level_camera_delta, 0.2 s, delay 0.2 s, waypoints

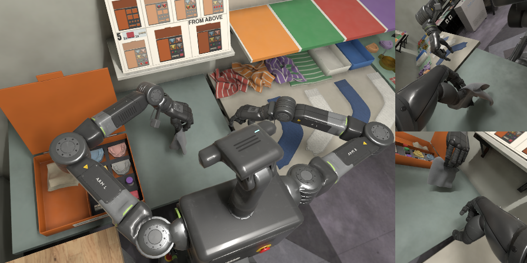R 234 964 599, -16 98 -7, -86 -11 49, 28, tips 15 17 124, 15 76 126, 6 43 74, -10 40 66, -22 40 59. L 1 927 567, 1 100 1, -100 1 -4, 1, tips 16 -41 123, 21 -56 125, 4 -56 125, -13 -51 122, -28 -52 109. Base. Camera 1901, 6 86 51, 100 -7 0

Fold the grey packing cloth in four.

R500500500500501500499t500500500i500500500m500500500r500501499l501500500 L527508509499515501499t501485494i499509497m500505498r500499500l500500500 B499500500
